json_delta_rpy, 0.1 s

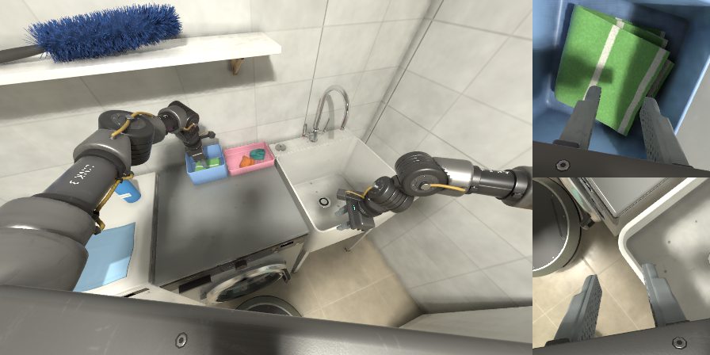R 432 -224 436, 10 28 -95, 99 0 11, 40. L 710 362 397, 16 -1 -99, -88 -45 -14, 39. Base. Head 5 50. Camera 127 7 1006, 64 6 -77, 9 -100 0

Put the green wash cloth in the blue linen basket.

{"left": {"position": {"x": 0.8, "y": -3.0, "z": 8.9}, "rotation": {"roll": 0.7, "pitch": 0.2, "yaw": -0.6}, "grip": 0.37}}
